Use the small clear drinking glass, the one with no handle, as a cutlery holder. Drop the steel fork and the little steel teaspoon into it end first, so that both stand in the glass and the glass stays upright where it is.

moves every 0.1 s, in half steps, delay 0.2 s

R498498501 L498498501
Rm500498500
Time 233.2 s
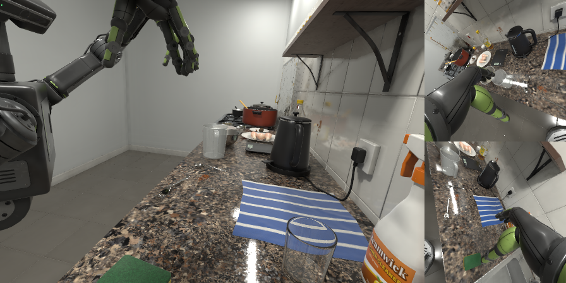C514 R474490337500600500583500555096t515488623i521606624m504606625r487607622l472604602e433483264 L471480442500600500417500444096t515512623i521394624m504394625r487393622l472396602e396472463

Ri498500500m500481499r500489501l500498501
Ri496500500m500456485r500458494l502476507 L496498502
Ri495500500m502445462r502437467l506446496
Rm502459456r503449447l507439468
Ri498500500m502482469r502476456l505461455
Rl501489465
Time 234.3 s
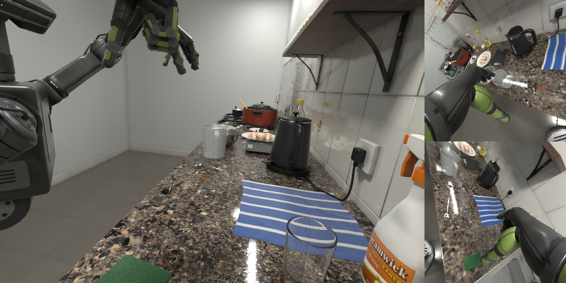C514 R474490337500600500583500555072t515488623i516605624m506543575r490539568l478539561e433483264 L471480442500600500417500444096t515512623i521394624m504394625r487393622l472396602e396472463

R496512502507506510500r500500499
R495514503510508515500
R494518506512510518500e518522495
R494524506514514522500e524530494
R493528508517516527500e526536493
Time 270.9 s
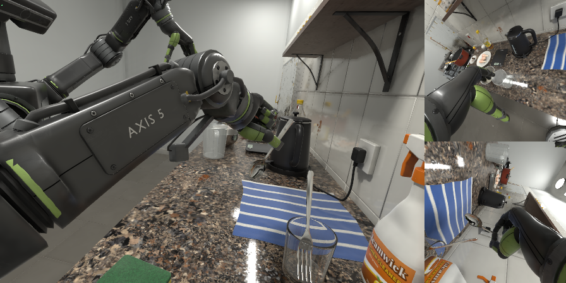C514 R536523343588546511489497599000t518538606i519551608m507545562r490543556l478542551e451525262 L472480442500600500417500444096t515512623i521394624m504394625r487393622l472396602e396472464

R526502463500498487500e485516492
R522504465500498487500e488510495
R522502470501498488500e492512498
R523502474500498491500e497506499
R520502478499498494500e500500500
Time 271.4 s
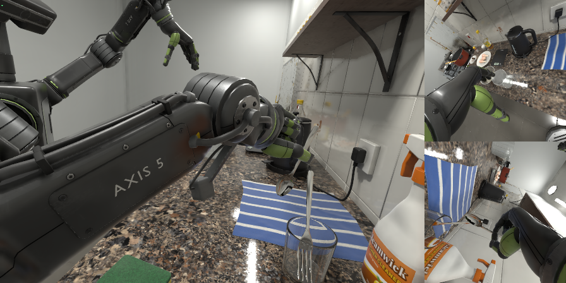C514 R544524333593535513487499599000t518538606i519551608m507545562r490543556l478542551e448529260 L472480442500600500417500444096t515512623i521394624m504394625r487393622l472396602e396472464

R518506479498498496500e500502500
R515504481
R512504484
R511502487
R510500490
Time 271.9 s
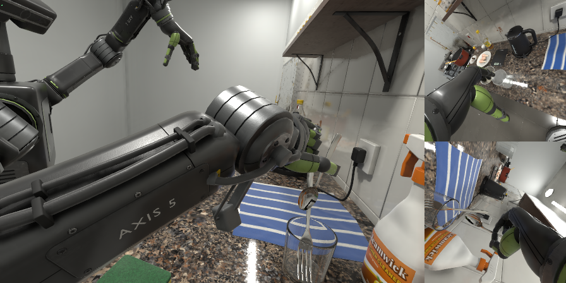C514 R550525326594531514485500599000t518538606i519551608m507545562r490543556l478542551e448530260 L472480442500600500417500444096t515512623i521394624m504394625r487393622l472396602e396472464

R507500492
R503500494
R501498497
hold
hold
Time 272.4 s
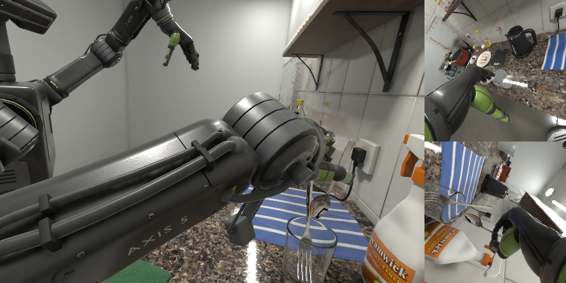C514 R553527324594531514485500599000t518538606i519551608m507545562r490543556l478542551e449529261 L472480442500600500417500444096t515512623i521394624m504394625r487393622l472396602e396472464

hold
hold
hold
R496496502
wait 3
R496502500
R494510501
R496516500
R496518500
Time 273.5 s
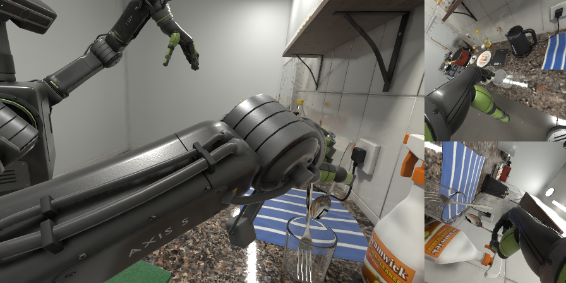C514 R553528324594531514485500599000t518538606i519551608m507545562r490543556l478542551e448529260 L472480442500600500417500444096t515512623i521394624m504394625r487393622l472396602e396472464

R496522500
R496526500
R496528502
R496528502
R498528501
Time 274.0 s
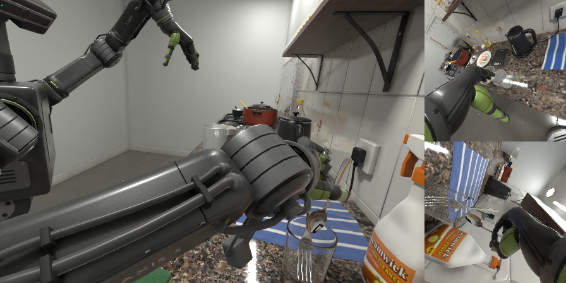C514 R552535324594531514485500599000t518538606i519551608m507545562r490543556l478542551e447531260 L472480442500600500417500444096t515512623i521394624m504394625r487393622l472396602e396472464

R498528501
R498528501
R496526502
R496524502
R496520502
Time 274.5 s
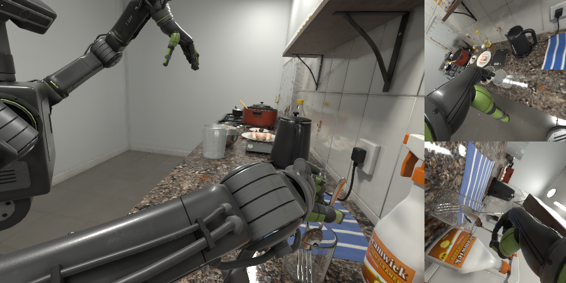C514 R553544324594531514485500599000t518538606i519551608m507545562r490543556l478542551e446532259 L472480442500600500417500444096t515512623i521394624m504394625r487393622l472396602e396472464

R496514500
R496512500
hold
hold
hold
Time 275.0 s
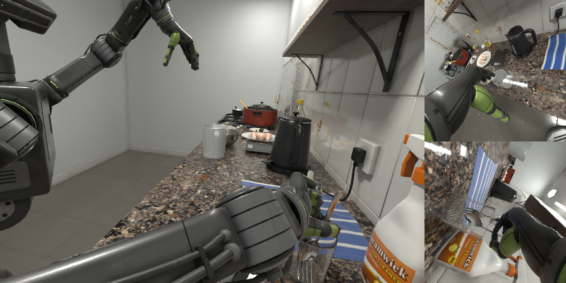C514 R552548324594531514485500599000t518538606i519551608m507545562r490543556l478542551e446533259 L472480442500600500417500444096t515512623i521394624m504394625r487393622l472396602e396472464

Rt501502499i501498498
Rt499500500i500499500
Rt500498500i500502500
Rt500496500i499504500
Rt500491500i498513500m500500502r500499502l500499501
Rt500491502m500499506r500497503l500500503
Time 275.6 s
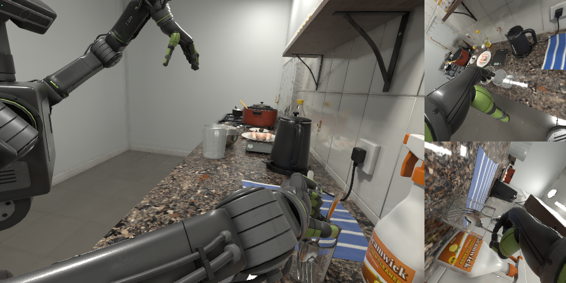C514 R552548324594531514485500599000t517536606i519552608m507545562r490543556l478542551e446533259 L472480442500600500417500444096t515512623i521394624m504394625r487393622l472396602e396472464

Rt500497500i499508500m500498508r500498506l500499504
Rt500501500i500502500m500498508r500499504l501497504
Rm500500506r500500503l501498505
Rr500500502
Rr500500502
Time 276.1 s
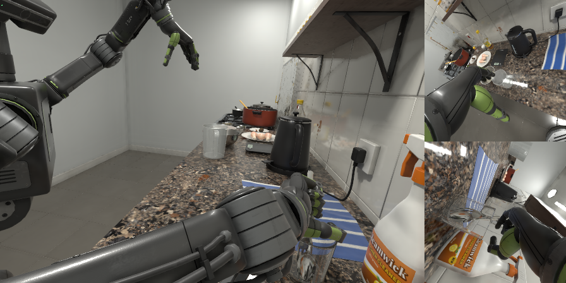C514 R552548324594531514485500599009t518530607i518564608m507543571r490540561l478539556e446533259 L472480442500600500417500444096t515512623i521394624m504394625r487393622l472396602e396472464

Rr500500502l500500502
Rr500500502
R496494500r500500502
R492488498r500500502
R491484496e489512497
R488478495
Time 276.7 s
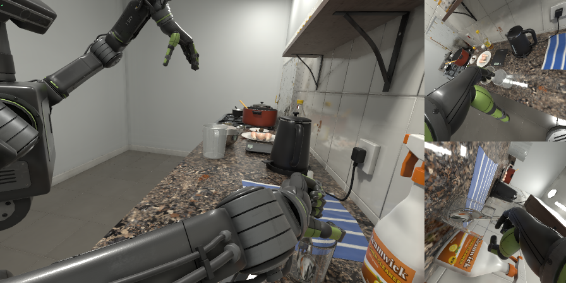C514 R552548324594531514485500599009t518530607i518564608m507544574r490540565l478539560e445533259 L472480442500600500417500444096t515512623i521394624m504394625r487393622l472396602e396472464

R488474495t499489501i499512500
R486474494t497483508i497522511
R484472495t498478515i497530517
R482470496500502500500t498470515i499528513
R480468497499502503500t501475508
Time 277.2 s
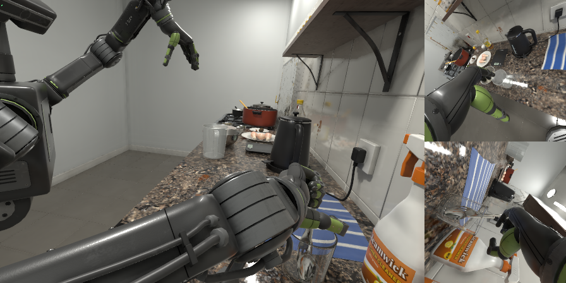C514 R549542322594531514485500599029t516518612i516580616m507544574r490540566l478539560e443534258 L472480442500600500417500444096t515512623i521394624m504394625r487393622l472396602e396472464

R478468498500502504500t500483501i501509499
R479468500501504506500
R481466499501504506500t499497499
R479466500499504507500i500501500
R478466501498504508500
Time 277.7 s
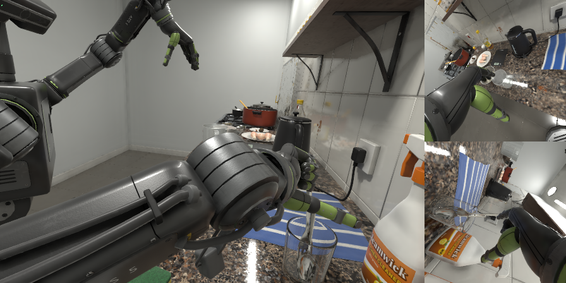C514 R545535321593535512488499599071t515488623i515605624m507544574r490540566l478539560e441533257 L471480442500600500417500444096t515512623i521394624m504394625r487393622l472396602e396472464

R477464503498506510500
R475464504500506509500
R475464504500506509500
R474466507498506510500
R474466507498506510500
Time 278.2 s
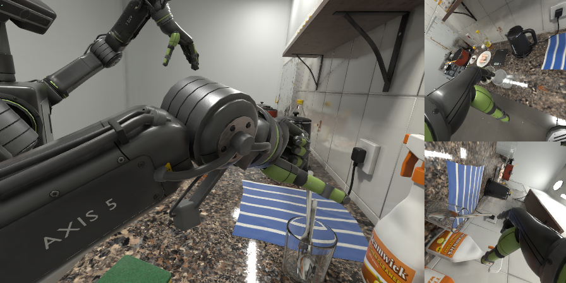C514 R539526321590542507493499600072t515488623i515606624m507544574r490540566l478539560e441531257 L471480442500600500417500444096t515512623i521394624m504394625r487393622l472396602e396472464

R472466508500506509500
R473468510500504509500
R475470509500504509500
R477470508499504507500
R478472510499504507500
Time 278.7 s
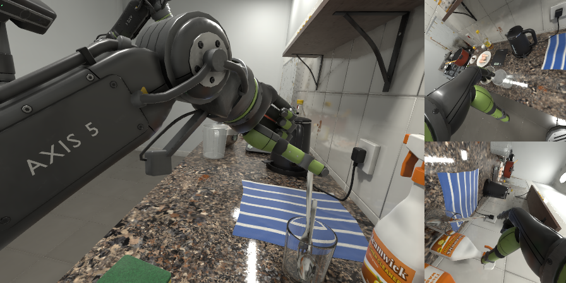C514 R532518323586550502498499600072t515488623i515606624m507544574r490540566l478539560e444529258 L471480442500600500417500444096t515512623i521394624m504394625r487393622l472396602e396472464

R478474510499504507500
R478476510
R481478510499502503500
R482480509500502504500
R482484509
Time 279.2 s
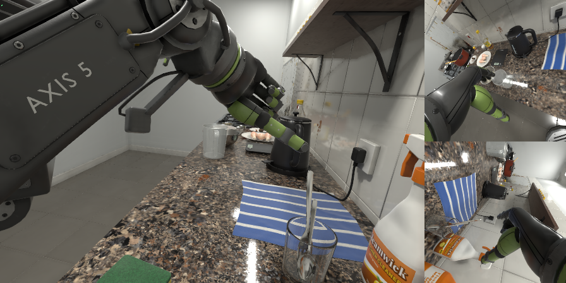C514 R527511325583555499501500600072t515488623i515606624m507544574r490540566l478539560e447526259 L471480442500600500417500444096t515512623i521394624m504394625r487393622l472396602e396472463

R484486509
R489490506500502500500
R495494503
R496496502
hold
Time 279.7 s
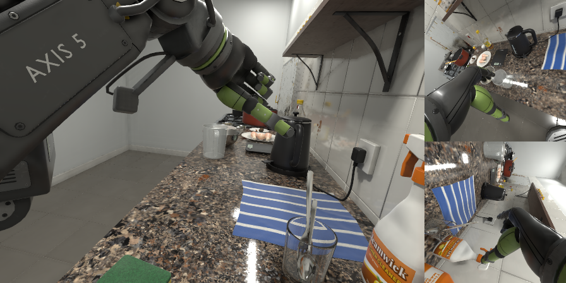C514 R523508327582557498503500600072t515488623i515606624m507544574r490540566l478539560e448525260 L471480442500600500417500444096t515512623i521394624m504394625r487393622l472396602e396472463

hold
hold
hold
hold
hold
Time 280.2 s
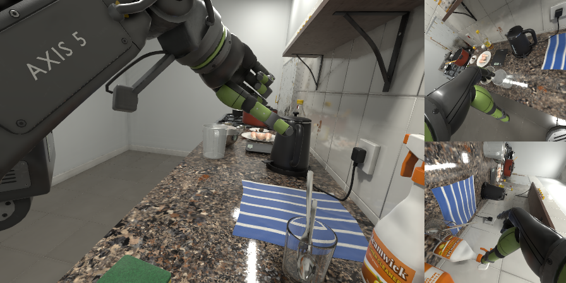C514 R523508327582557498503500600072t515488623i515606624m507544574r490540566l478539560e448525260 L471480442500600500417500444096t515512623i521394624m504394625r487393622l472396602e396472463

hold
hold
hold
hold
hold
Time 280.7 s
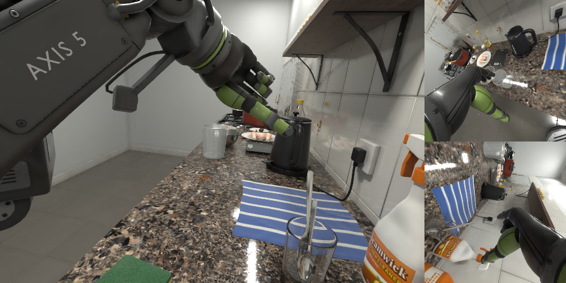C514 R523508327582557498503500600072t515488623i515606624m507544574r490540566l478539560e448525260 L471480442500600500417500444096t515512623i521394624m504394625r487393622l472396602e396472463

done
